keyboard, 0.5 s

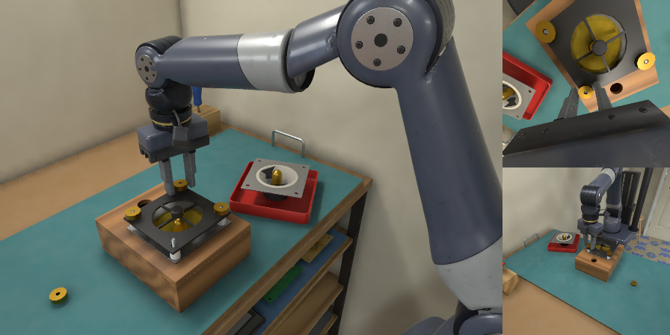R -130 387 564, 0 100 0, -80 0 -60, 32. Camera 511, 0 53 85, 100 0 0

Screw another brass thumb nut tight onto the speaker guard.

> k1 q60
